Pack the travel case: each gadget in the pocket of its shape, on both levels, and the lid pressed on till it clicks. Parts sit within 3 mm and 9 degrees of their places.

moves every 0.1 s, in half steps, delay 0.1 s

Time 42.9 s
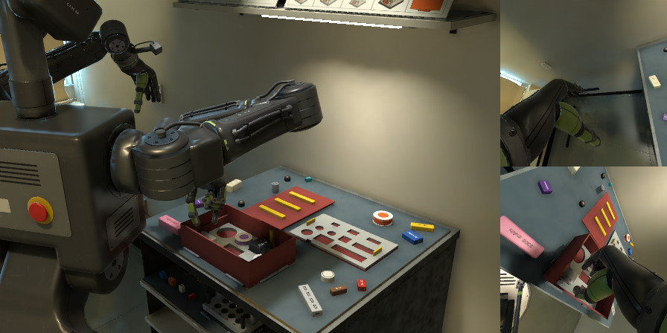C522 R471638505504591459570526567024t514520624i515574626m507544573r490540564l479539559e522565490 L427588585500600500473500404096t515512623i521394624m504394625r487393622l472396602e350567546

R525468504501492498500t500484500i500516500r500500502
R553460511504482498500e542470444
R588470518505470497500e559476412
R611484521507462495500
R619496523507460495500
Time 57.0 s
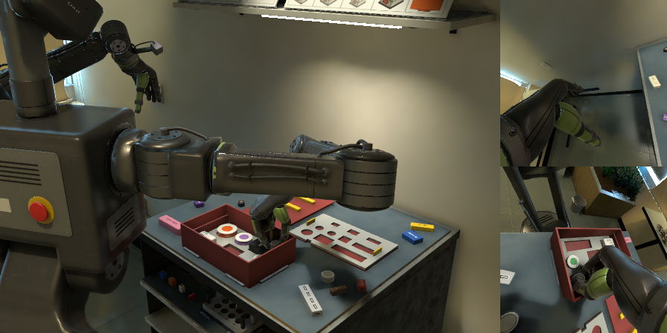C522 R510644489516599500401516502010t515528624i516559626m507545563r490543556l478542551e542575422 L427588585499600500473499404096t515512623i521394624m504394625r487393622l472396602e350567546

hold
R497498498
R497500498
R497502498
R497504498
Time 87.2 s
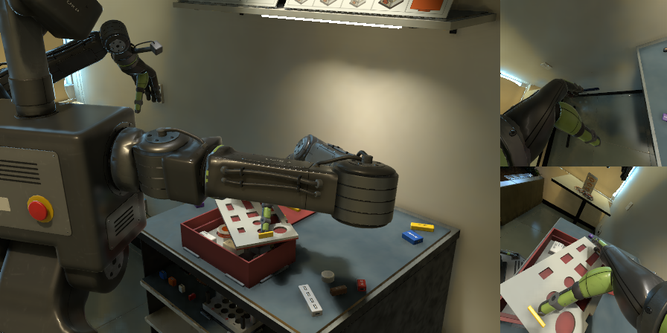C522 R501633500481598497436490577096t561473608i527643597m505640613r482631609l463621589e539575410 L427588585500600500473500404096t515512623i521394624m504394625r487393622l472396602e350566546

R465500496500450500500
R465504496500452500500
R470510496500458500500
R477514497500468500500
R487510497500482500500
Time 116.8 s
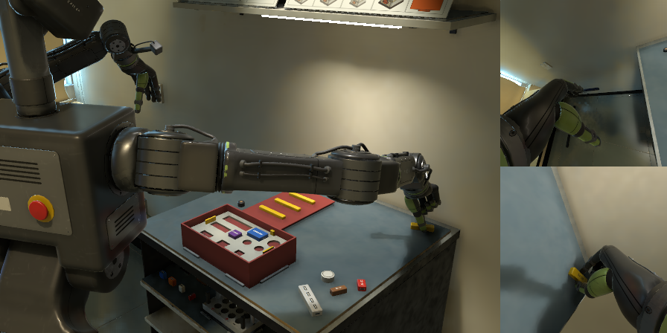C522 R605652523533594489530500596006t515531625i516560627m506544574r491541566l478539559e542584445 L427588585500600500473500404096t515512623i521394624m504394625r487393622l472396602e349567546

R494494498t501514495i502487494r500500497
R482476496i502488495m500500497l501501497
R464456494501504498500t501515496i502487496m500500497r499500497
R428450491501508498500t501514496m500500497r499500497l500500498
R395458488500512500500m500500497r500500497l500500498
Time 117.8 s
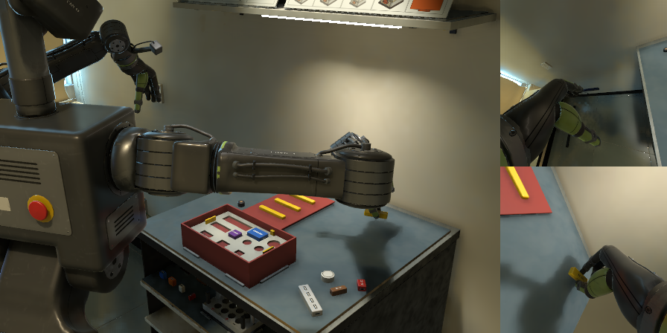C522 R571640519532594486542499591005t515532624i516560626m507544566r490541558l479541553e543577428 L427588585500600500473500404096t515512623i521394624m504394625r487393622l472396602e349567546

R372482488499514502500t502513496m500501497r500501498
R372484488499514502500e503504535
R372484488497514500500
R373482489497514500500
R372484488497516500500
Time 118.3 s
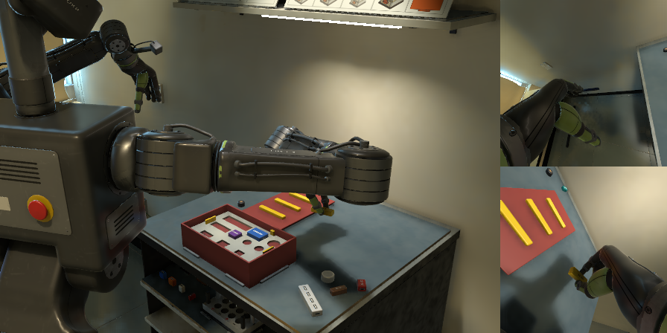C522 R538635516530594483553499585005t515532624i516560626m507545563r490542556l478541551e543578434 L427588585500600500473500404096t515512623i521394624m504394625r487393622l472396602e350566546

R372484488497516500500e489520601
R372484488497514500500e478522615
R381484490497512500500e470510619
R389486492497512500500e465470622
R393494490497512500500e448432630
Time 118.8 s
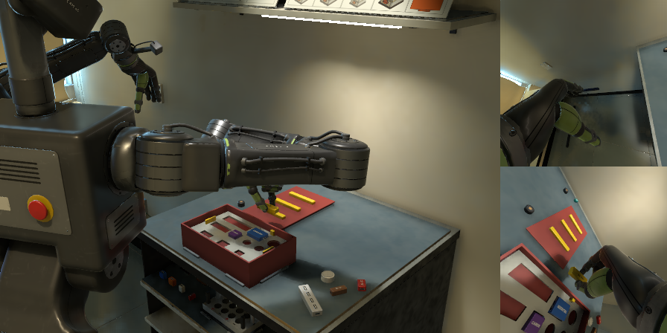C522 R505631513527594479564499577005t515532624i516560626m507545563r490542556l478541551e539583460 L427588585500600500473500404096t515512623i521394624m504394625r487393622l472396602e350567546

R386506489497512500500e424424639 Le500498500
R399524489497512500500e417446621
R432542492498508499500e430472585
R465542496e454488548
R487522497499502502500e480494520
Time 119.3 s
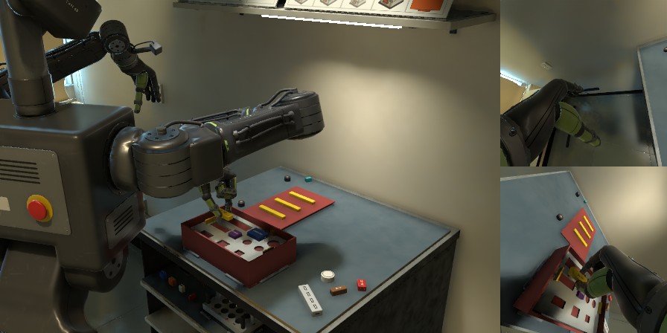C522 R480636510525594476571499570005t515532624i516560626m507545563r490542556l478541551e522569491 L427588585500600500473500404096t515512623i521394624m504394625r487393622l472396602e350566546

hold
R500500497
hold
hold
hold
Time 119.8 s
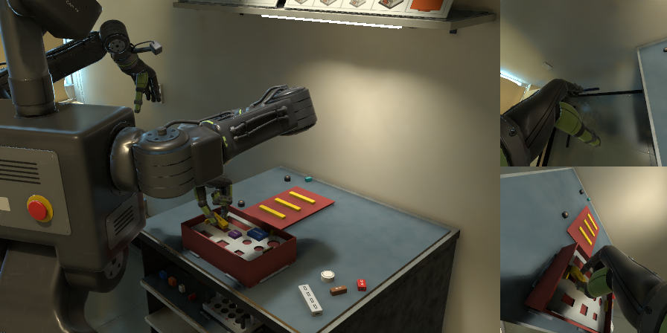C522 R479639510524594476572500570005t515532624i516560626m507545563r490542556l478541551e520568493 L427588585500600500473500404096t515512623i521394624m504394625r487393622l472396602e350566546

R501502498
hold
hold
R501500493487500490500e478490518
R500500487476500481500e461480533
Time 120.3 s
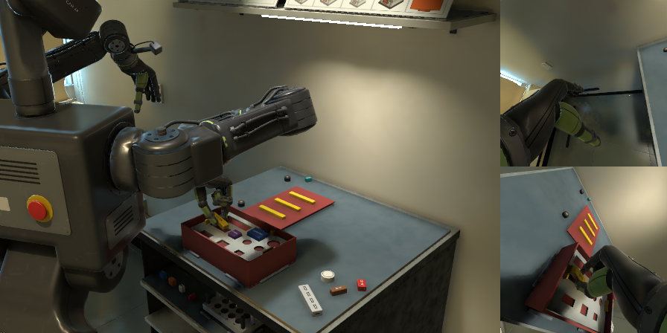C522 R479639510524594475572500570005t515532624i516560626m507545563r490542556l478541551e520568493 L427588585500600500473500404096t515512623i521394624m504394625r487393622l472396602e349566546

R499498492484500485500e466482527
hold
hold
hold
hold
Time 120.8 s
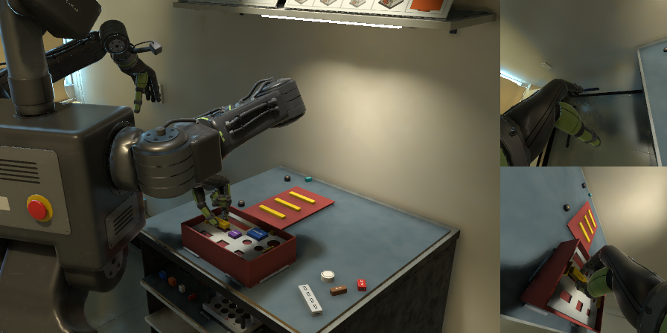C522 R479639508532588466572500570006t515532624i516560626m507545563r490542556l478541551e514565498 L427588585500600500473500404096t515512623i521394624m504394625r487393622l472396602e349566546

hold
R500500497505498507500e506488492
R501502498510498510500e509472489
R501502498e501474496
R500504497503500502500e493480502
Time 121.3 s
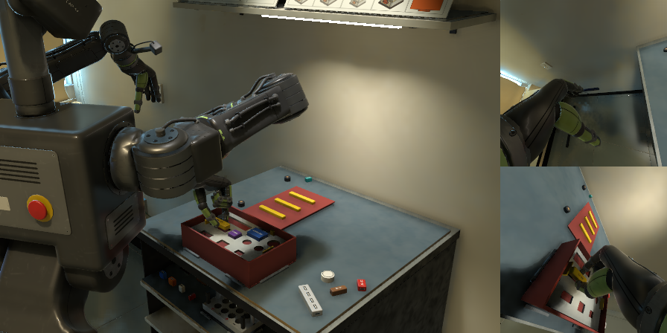C522 R479640509529591470571501570006t515532624i516560626m507545563r490542556l478541551e515562497 L427588585500600500473500404096t515512623i521394624m504394625r487393622l472396602e349566546

Re492486504
hold
Re493490502
hold
hold
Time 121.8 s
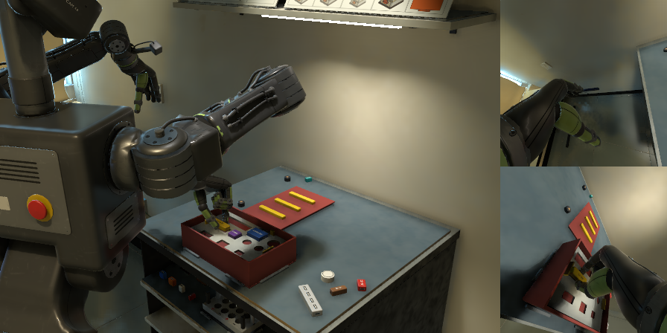C522 R479641508528591470571501570006t515532624i516560626m507545563r490542556l478541551e514559497 L427588585500600500473499404096t515512623i521394624m504394625r487393622l472396602e349566546

hold
R500498500
hold
Rt500507498i501493498
Rt500499500i500499500
R498498496t500498500i500502500
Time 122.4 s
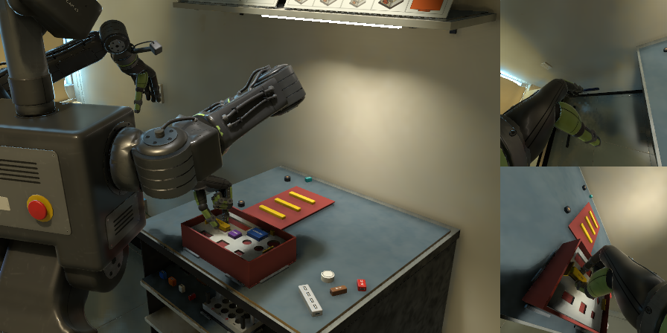C522 R479641509528591470571501570006t515532624i515560626m507545563r490542556l478541551e514558497 L427588585500600500473500404096t515512623i521394624m504394625r487393622l472396602e349566546

Rt500496500i499504500
Rt500492500i499511499m500500502r500499502l500499502
Ri500509499m500497504r500498506l500499504
Rt500497500i500505500m500500505r500500505l500499503
Rm500500506r500500503l501499505
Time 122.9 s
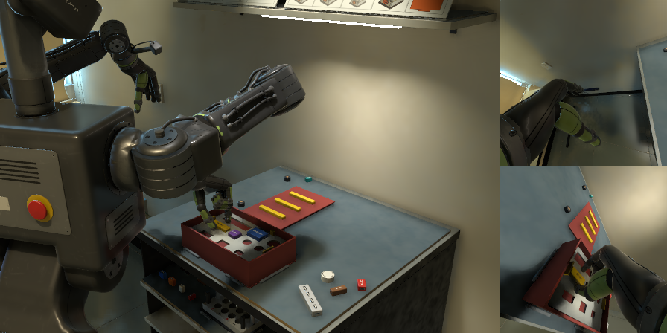C522 R479641508528591470571501570018t515524624i515569625m507544565r490541559l478540553e513558497 L427588585500600500473500404096t515512623i521394624m504394625r487393622l472396602e349566546

Rm500500506r500500502
Rm500500502r500500502l501499504
Rm500500502r500500502l500500502
Rm499500502r500500502
Rr500500502
Rm500500502
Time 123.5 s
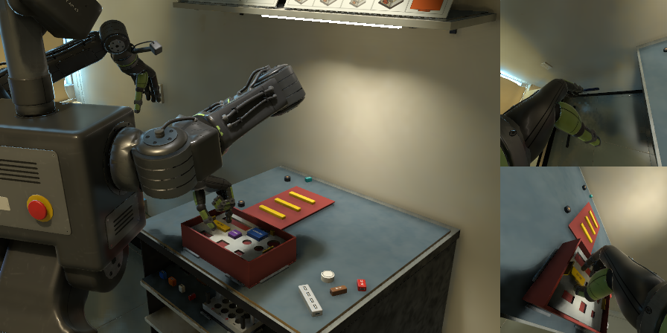C522 R479641508528591470571501570019t515523624i515571626m506543573r490541565l479539560e513558497 L427588585500600500473500404096t515512623i521394624m504394625r487393622l472396602e349566546

Rr500499501
Lm500501500
Li498500500m500515500r500508501l500501501
Li496500500m500547485r500538496l502520507
Li495500500m501554465r502562471l505552498
Lm502539454r503551451l507561471
Li498500500m502516466r503524453l505539452
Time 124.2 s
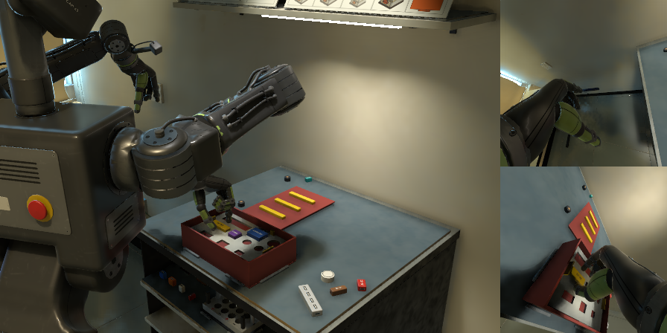C522 R479641508528591470571501570019t515523624i515571626m507543574r490540566l479539560e513558497 L427588585500600500473500404076t515512623i517395624m505448599r488449604l475437606e349566546

Ll502512465
Lr500500491l500499484
Lr500500498l501500497
R498496499t500492500i500507500 Lr500500499l501500498
R498492499
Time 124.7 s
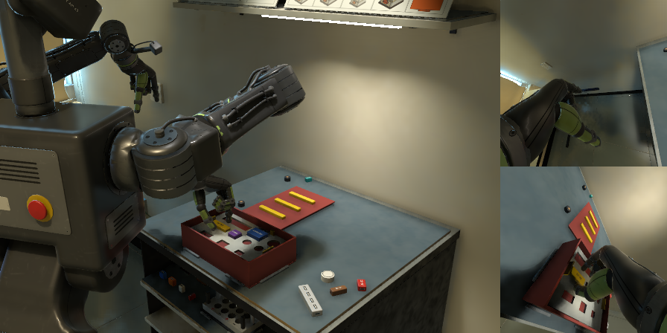C522 R479641508528591470571501570019t515523624i515571626m507543574r490540566l479539560e513558497 L427588585500600500473500404072t515512623i515394624m506457575r490460567l479462562e349566546

R499480507502494501500t500494500
R500462520503484502500
R499458543505468507500 Ll500499499
R497466569507450511500
R497478587507438513500
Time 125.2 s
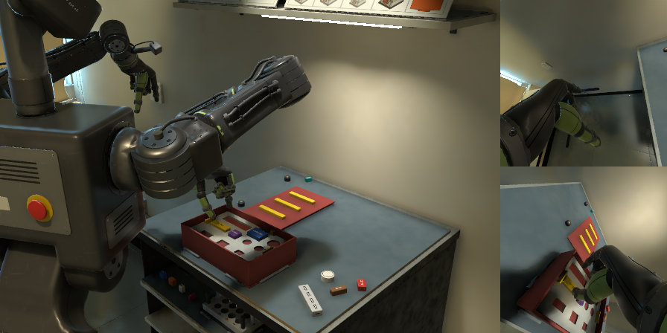C522 R479634516529593478558501581030t515516624i515577626m506544574r490540566l479539560e516553494 L427588585500600500473500404072t515512623i515394624m506457575r490460566l479461560e349566546

R500490594506434515500e542490449
R500496597505432517500e542500449
R498496596505432517500e537508456
R500496594502432517500e530512465
R500498594499432517500e512506484
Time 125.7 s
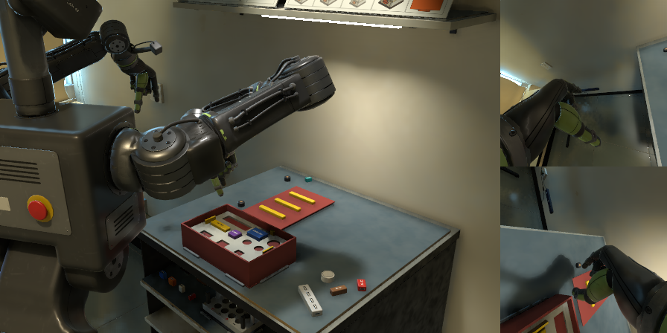C522 R478632542523597498500502600030t515516624i515578626m506544574r490540566l479539560e526551482 L427588585500600500473500404072t515512623i515394624m506457575r490460566l479461560e349566546

R500498587499440517500e499500502
R500496571499450514500
R499494560499458512500
R498496557497462510500e490530525
R499496560497460510500e495562529
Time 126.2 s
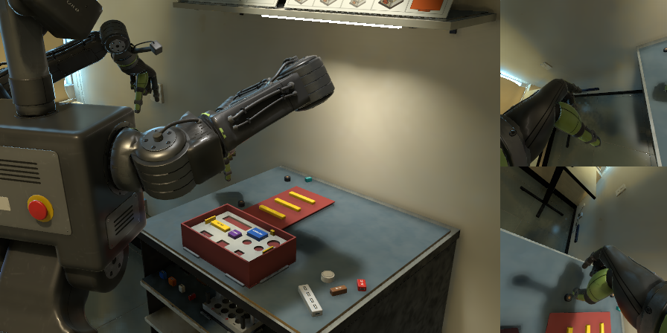C522 R478632563511599503453502588030t515516624i515578626m506544574r490540566l479539560e526551482 L427588585500600500473500404072t515512623i515394624m506457575r490460566l479461560e349566546

R499498560495458509500e491582534
R499498560495458509500e475578544
R498498557494458508500e455566557
R496498553495460506500
R496498535496472505500
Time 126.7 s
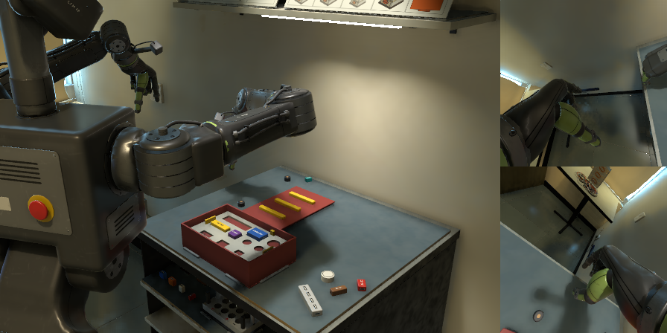C522 R478632579502600500424502565030t515516624i515578626m506544574r490540566l479539560e520569493 L427588585500600500473500404072t515512623i515394624m506457575r490460566l479461560e349566546

hold
hold
hold
hold
hold
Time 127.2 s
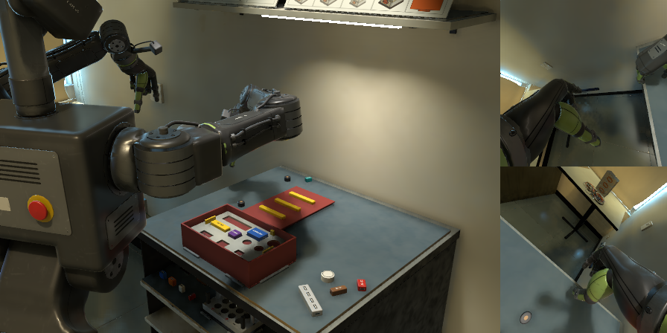C522 R477632582500600498419501558030t515516624i515578626m506544574r490540566l479539560e514573498 L427588585500600500473500404072t515512623i515394624m506457575r490460566l479461560e349566546

B500500499
B500501493
B500502484
B500503474
B500503465
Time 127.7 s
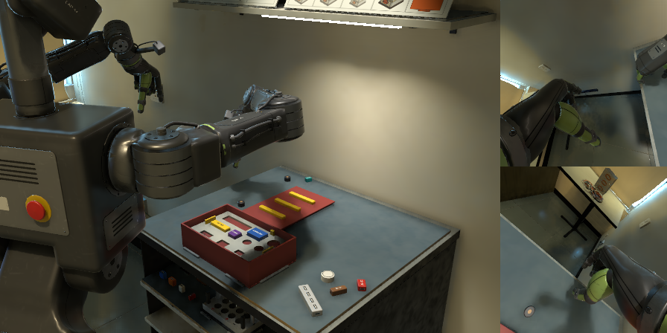C522 R481632580500600498421501561030t515516624i515578626m506544574r490540566l479539560e515573496 L431588585500600500470500405072t515512623i515394624m506457575r490460566l479461560e351566547

B500504457
B500505450
B501506441
B501506435
B501507429
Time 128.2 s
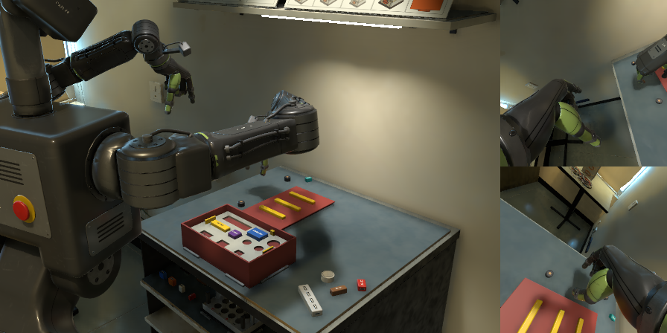C522 R503632566500600498433501575030t515516624i515578626m506544574r490540566l479539560e520573479 L454588579500600500453500412072t515512623i515394624m506457575r490460566l479461560e368566556

B500508426
B500508422
B501508420
B501508418
B501508418
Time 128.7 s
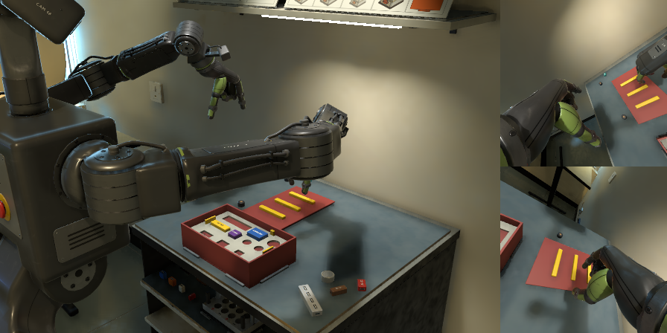C522 R530632535500600499457501590030t515516624i515578626m506544574r490540566l479539560e522573448 L487588562499600500430500429072t515512623i515394624m506457575r490460566l479461560e397566565

B501508419
B501508421
B500507424
B500507429
B500507435
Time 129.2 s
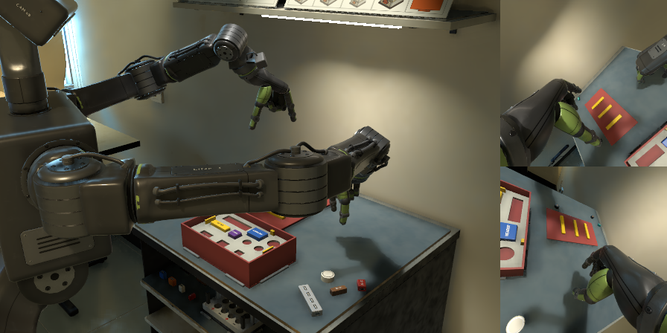C522 R549632497499600499486501599030t515516624i515578626m506544574r490540566l479539560e515573415 L515588536499600500412499453072t515512623i515394624m506457575r490460566l479461560e431566565

B500506440
B501505447
B501504456
B500504464
B500503472
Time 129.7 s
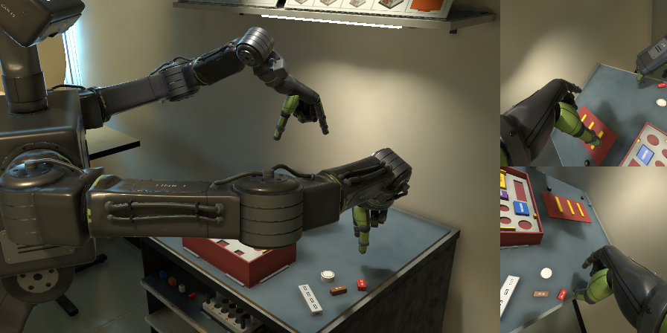C522 R554632469499600499506501600030t515516624i515578626m506544574r490540566l479539560e504573395 L529588514499600500404499471072t515512623i515394624m506457575r490460566l479461560e453566558

B500502481
B500501491
hold
hold
R501526498
